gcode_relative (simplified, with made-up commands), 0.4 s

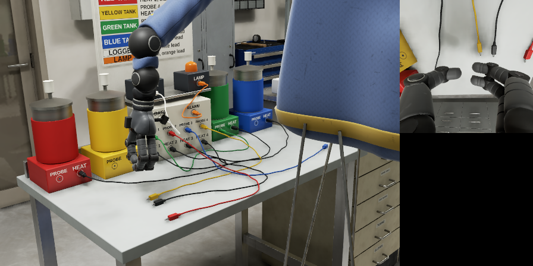R 697 37 99, 12 10 -99, -93 36 -8, 19, tips 0 -21 159, 15 20 160, -15 20 160. Base. Camera -270 896 575, 62 -73 -28, -77 -64 -3

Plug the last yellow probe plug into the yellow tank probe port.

G91 G1 X-32.7 Y-20.2 Z-14.7 A2.1 B1.2 C14.5 S18.8
